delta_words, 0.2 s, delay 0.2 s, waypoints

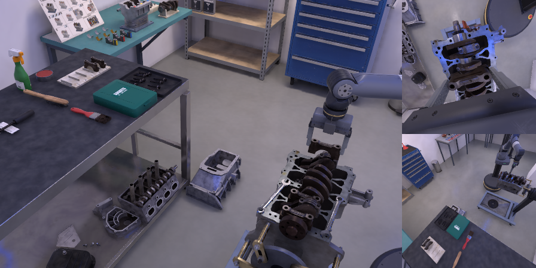R 409 770 985, 0 100 0, 90 0 -43, 95. Base. Camera 1864, 1 60 80, 100 -2 0

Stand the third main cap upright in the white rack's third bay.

R up 2 away 2 tipaway 0 close 10 B478395519
